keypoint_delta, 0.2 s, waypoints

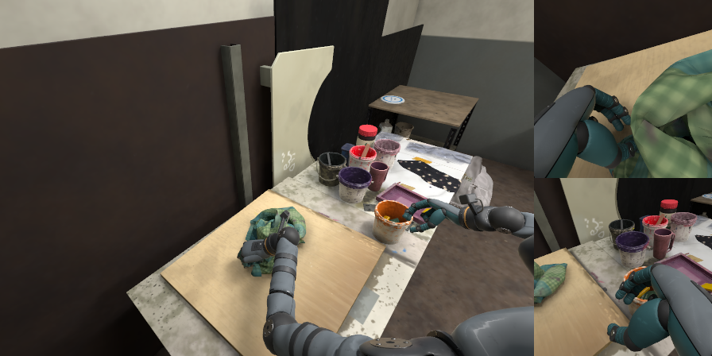R 423 584 567, -64 76 11, 9 -6 99, 35, tips 15 22 124, 23 72 125, 6 72 125, -10 40 66, -21 39 59. L -71 758 573, -9 98 15, 98 11 -14, 21, tips 15 -29 125, 24 -65 125, 6 -64 125, -10 -40 66, -22 -39 60. Camera 803, -2 58 81, 100 3 0

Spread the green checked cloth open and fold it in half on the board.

R500500500t500500500m500500500r500500500l500500500 L503501504491501490491498490t500500500i500500500m500500500r500500500l501500499
